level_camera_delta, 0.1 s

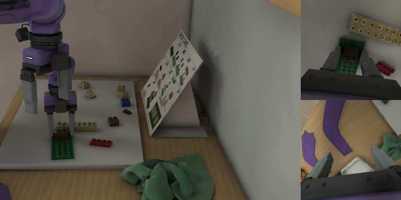R -207 381 942, 0 100 0, 53 0 85, 94. L -245 617 1280, 1 100 -1, 98 -1 20, 51. Base. Camera 662, 2 37 93, 100 -5 0

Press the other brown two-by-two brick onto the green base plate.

R500500500 L501476500 B500500500
